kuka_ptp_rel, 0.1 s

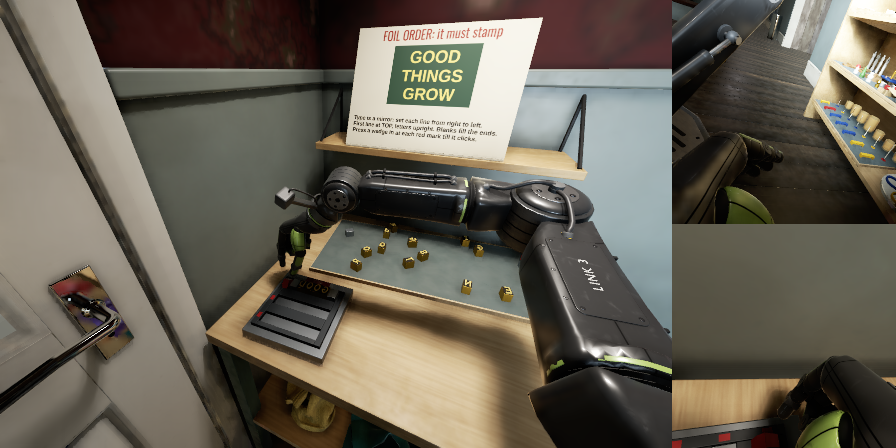R joints 105 47 -101 97 93 -53 45, 541 -137 931, -15 31 -94, 97 22 -9, 16, tips 15 25 124, 15 69 125, 7 44 74, -9 40 65, -21 39 59. L joints 20 0 128 35 62 67 35, -62 380 401, -65 52 -56, 66 75 -7, 96, tips 15 12 123, 21 -106 124, 4 -106 125, -13 -107 122, -28 -104 102. Torso joints 304. Base. Head -26 31. Camera 102 -40 1297, 77 -38 -51, -44 -90 0

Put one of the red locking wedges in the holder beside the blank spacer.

R: PTP_REL {A1 -2.24, A2 -0.31, A3 2.38, A4 -2.73, A5 4.56, A6 -0.81, A7 -10.87}
R: GRIP(17.1)
R: SET_ring({ring_x -1.0, ring_y 0.0, ring_z 1.7})
